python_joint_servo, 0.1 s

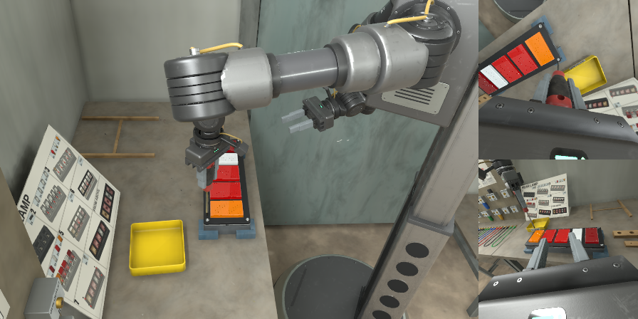R joints 29 29 -120 114 65 -17 18, 334 -15 200, 69 69 -21, 71 -71 0, 41. L joints 88 44 -119 112 -62 -12 -38, 439 314 212, 1 0 -100, 23 97 0, 32. Torso joints 945. Base. Camera 94 1015 967, 27 -70 -66, -91 -40 6
right.servo_j([0.501, 0.511, -2.091, 1.998, 1.137, -0.305, 0.318])
right.gripper.move(0.041)
left.servo_j([1.544, 0.774, -2.073, 1.961, -1.086, -0.213, -0.666])
left.gripper.move(0.032)
torso.move(0.945)
base.move(0.000, 0.000, 0.000)

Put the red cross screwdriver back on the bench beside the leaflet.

left.servo_j([1.526, 0.767, -2.080, 1.946, -1.068, -0.224, -0.752])
left.gripper.move(0.000)
